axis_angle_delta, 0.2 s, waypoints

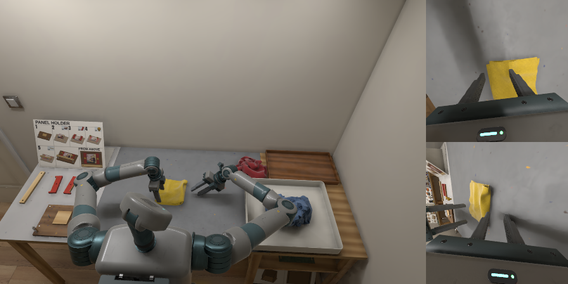R 569 -110 35, -1 71 -71, -7 -71 -70, 40. L 523 86 55, 4 -3 -100, 100 -4 4, 70. Base. Camera -354 -232 1349, 71 2 -70, 5 -100 2

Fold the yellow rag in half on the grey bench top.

right position: 0.0 0.0 0.0
left position: 2.1 -3.3 1.2; rotation: -0.94 0.32 0.09 5.6; gripper: 11.0
base: 0.0 0.0 0.0
